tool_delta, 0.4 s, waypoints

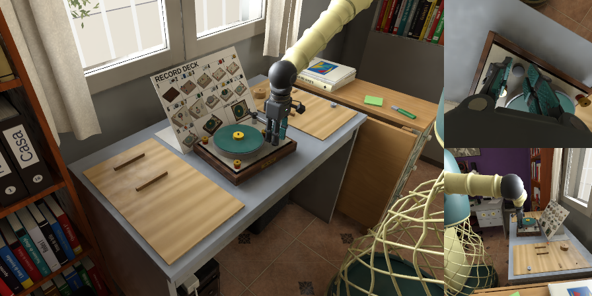R 182 645 907, 0 100 0, -62 0 -78, 33. Base. Camera 734, -1 61 79, 100 1 0

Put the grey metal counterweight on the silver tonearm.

R505458460501500501505 B500500500
